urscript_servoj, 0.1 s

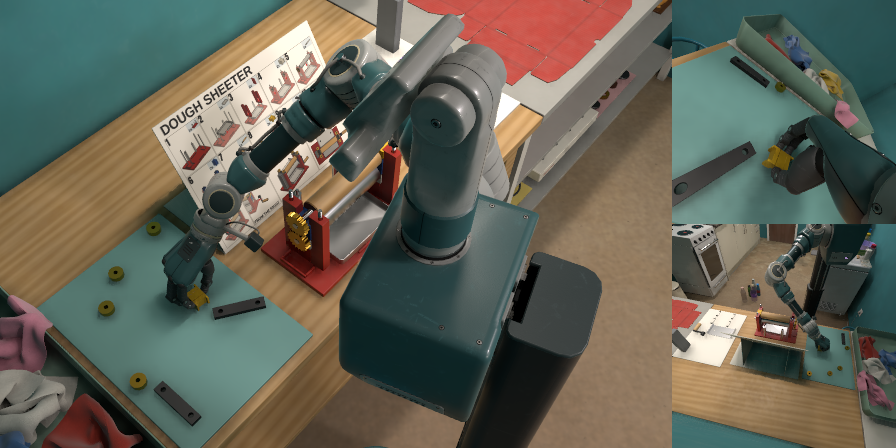R joints 66 44 -109 85 112 -20 -53, 503 -95 31, 2 5 -100, 35 94 5, 22, tips 15 27 124, 24 65 125, 6 65 125, -10 40 61, -21 40 55. Torso joints 844. Base. Camera -39 460 1220, 25 -55 -80, -91 -41 0
servoj([1.1586, 0.7649, -1.9040, 1.4804, 1.9496, -0.3556, -0.9239])
rq_move(195)
set_thumb([0.015, 0.027, 0.124])
set_index([0.024, 0.065, 0.125])
set_middle([0.006, 0.065, 0.125])
set_ring([-0.010, 0.040, 0.061])
set_little([-0.021, 0.040, 0.055])
set_torso([0.844])
set_base([0.000, 0.000, 0.0000])

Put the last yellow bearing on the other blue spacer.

rq_move(235)
set_thumb([0.017, 0.045, 0.119])
set_index([0.023, 0.055, 0.123])
set_middle([0.005, 0.056, 0.122])
set_ring([-0.010, 0.040, 0.058])
set_little([-0.021, 0.040, 0.053])
set_base([0.000, 0.000, 0.0001])
